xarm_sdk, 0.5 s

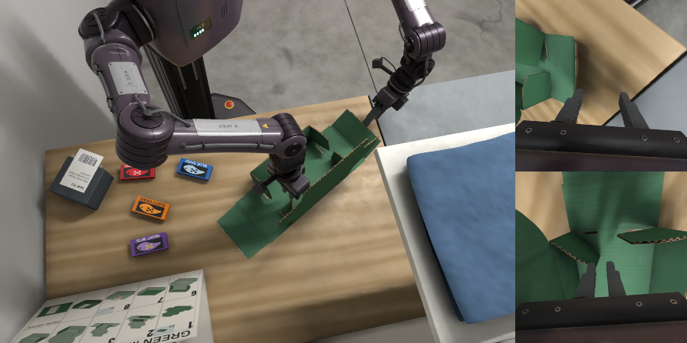R 544 -113 70, 16 -2 -99, -98 6 -16, 15. L 560 238 51, -2 -47 -88, 6 88 -47, 54. Base. Camera 679 -381 1054, -23 24 -94, 71 71 1
right.set_servo_cartesian([543.6, -112.7, 69.7, -170.5, -0.3, -93.5])
right.set_gripper_position(119)
left.set_servo_cartesian([559.5, 238.4, 51.2, -152.2, 0.8, 176.6])
left.set_gripper_position(415)
base.move(0.0, 0.0, 0.0)

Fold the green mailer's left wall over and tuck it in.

right.set_servo_cartesian([541.7, -112.9, 66.7, -171.0, -0.2, -93.4])
left.set_servo_cartesian([553.5, 167.6, 100.2, -157.6, 6.2, 179.0])
left.set_gripper_position(417)
base.move(0.1, 0.1, 0.0)
